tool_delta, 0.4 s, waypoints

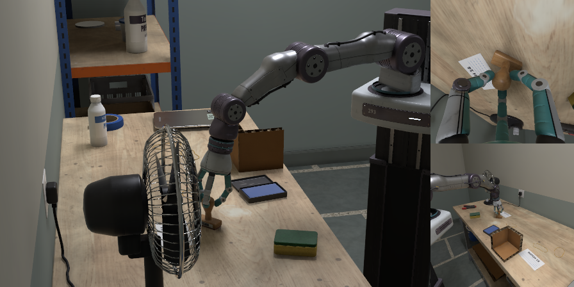R -29 732 1561, -22 97 -12, 72 8 -69, 27, tips 0 -21 123, 17 10 123, -17 10 123. Camera 1697, -1 35 94, 100 2 0

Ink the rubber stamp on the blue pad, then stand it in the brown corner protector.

R499498482500500501484t500508497i490495495m509495495
